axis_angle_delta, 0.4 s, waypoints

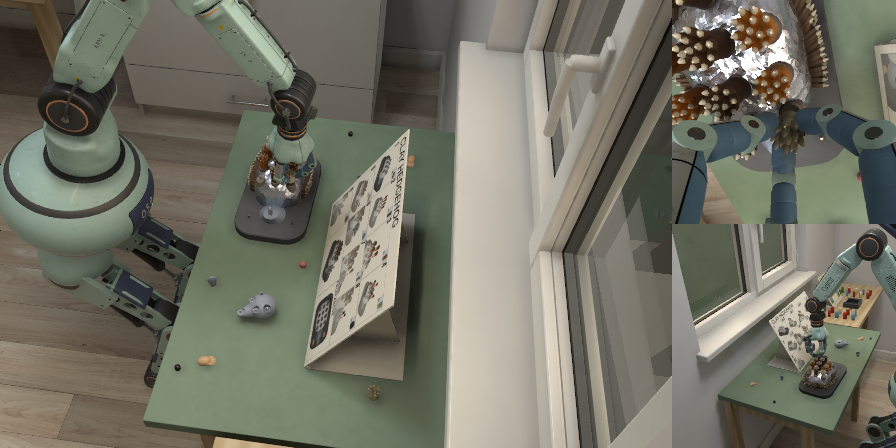R 371 40 116, -9 12 -99, 65 -75 -15, 13, tips 0 -12 144, 15 8 145, -13 7 145. Base. Camera 583 -963 1210, -7 62 -78, 99 13 2

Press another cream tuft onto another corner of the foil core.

position: -0.1 0.0 -0.5; gripper: 0.0; thumb: 0.0 1.1 -0.6; index: -2.1 -1.0 -1.3; middle: 1.9 -0.5 -1.0
